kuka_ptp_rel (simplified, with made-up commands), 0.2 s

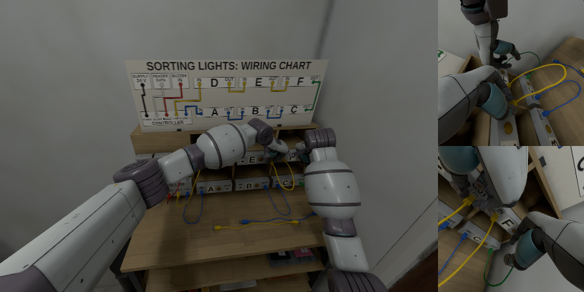R joints 50 17 1 98 -1 -90 -10, 804 -426 239, 8 -38 -92, 99 -4 11, 15, tips 21 34 153, 23 83 155, 9 55 93. L joints 89 4 -74 68 63 -53 -21, 832 -270 241, 40 2 -92, -22 97 -7, 3, tips 20 -41 154, 24 -73 155, 9 -56 79. Torso joints 540. Base. Head 0 29. Camera 156 0 695, 88 0 -48, 0 -100 0

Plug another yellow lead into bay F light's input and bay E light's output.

R: GRIP(14.0)
L: PTP_REL {A1 0.00, A2 -0.05, A3 0.10, A4 -0.34, A5 0.19, A6 0.06, A7 -0.39}
L: GRIP(0.0)
